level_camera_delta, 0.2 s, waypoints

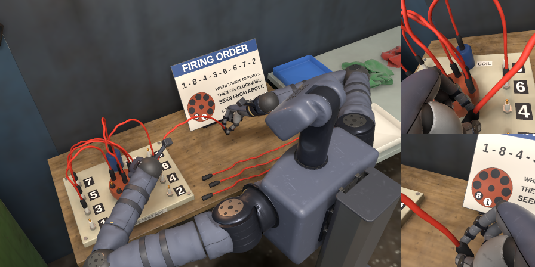R 37 1049 1096, -46 86 -23, -44 0 90, 4, tips 15 33 124, 19 59 126, 7 45 62, -11 43 56, -22 42 51. L -232 1024 861, 22 93 30, 80 0 -60, 5, tips 15 -33 125, 17 -59 126, 7 -45 62, -11 -43 55, -22 -42 50. Base. Camera 1218, -4 70 71, 100 6 0

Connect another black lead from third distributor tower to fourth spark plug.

R451496476494505515496t503521492i501479491r500500500l501500500 L475497490511491493495t502478493i503523491m500500500r500501500l501500500 B500500500
